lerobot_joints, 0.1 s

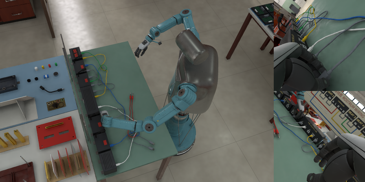R joints 50 82 -64 123 92 -25 -21, 422 -250 183, 19 23 -96, 62 73 30, 27, tips 16 26 124, 21 68 125, 4 68 125. L joints 46 31 -25 54 74 -67 -72, 578 310 39, 10 1 -99, -48 88 -4, 10, tips 16 -35 124, 22 -60 126, 5 -60 125. Torso joints 347. Base. Camera 261 1133 1795, 6 -54 -84, -98 -18 4
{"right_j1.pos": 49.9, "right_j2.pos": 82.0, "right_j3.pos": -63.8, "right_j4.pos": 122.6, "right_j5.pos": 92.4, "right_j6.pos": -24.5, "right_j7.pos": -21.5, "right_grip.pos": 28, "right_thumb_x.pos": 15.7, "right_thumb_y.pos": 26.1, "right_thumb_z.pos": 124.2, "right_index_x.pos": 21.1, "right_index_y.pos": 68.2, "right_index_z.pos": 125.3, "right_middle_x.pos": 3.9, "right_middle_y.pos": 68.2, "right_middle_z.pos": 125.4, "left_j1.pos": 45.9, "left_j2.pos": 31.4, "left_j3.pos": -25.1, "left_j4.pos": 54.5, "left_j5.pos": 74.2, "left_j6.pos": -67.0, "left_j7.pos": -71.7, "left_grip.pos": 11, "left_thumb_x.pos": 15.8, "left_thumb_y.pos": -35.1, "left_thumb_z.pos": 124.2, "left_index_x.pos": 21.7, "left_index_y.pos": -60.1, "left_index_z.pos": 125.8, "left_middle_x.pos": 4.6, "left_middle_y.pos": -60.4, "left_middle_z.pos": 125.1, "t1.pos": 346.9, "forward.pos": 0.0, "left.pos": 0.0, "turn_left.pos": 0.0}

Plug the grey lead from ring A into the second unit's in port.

{"right_j1.pos": 50.0, "right_j2.pos": 81.8, "right_j3.pos": -63.8, "right_j4.pos": 122.5, "right_j5.pos": 92.3, "right_j6.pos": -24.6, "right_j7.pos": -21.4, "right_grip.pos": 28, "right_thumb_x.pos": 16.1, "right_thumb_y.pos": 26.1, "right_thumb_z.pos": 124.2, "right_index_x.pos": 21.7, "right_index_y.pos": 68.4, "right_index_z.pos": 125.1, "right_middle_x.pos": 3.9, "right_middle_y.pos": 68.3, "right_middle_z.pos": 125.5, "left_j1.pos": 46.9, "left_j2.pos": 31.0, "left_j3.pos": -25.1, "left_j4.pos": 52.5, "left_j5.pos": 74.3, "left_j6.pos": -67.0, "left_j7.pos": -72.9, "left_grip.pos": 0, "left_thumb_x.pos": 17.8, "left_thumb_y.pos": -61.1, "left_thumb_z.pos": 113.2, "left_index_x.pos": 19.7, "left_index_y.pos": -41.1, "left_index_z.pos": 117.8, "left_middle_x.pos": 4.7, "left_middle_y.pos": -51.7, "left_middle_z.pos": 121.4, "t1.pos": 346.9, "forward.pos": 0.2, "left.pos": 0.1, "turn_left.pos": 0.0}
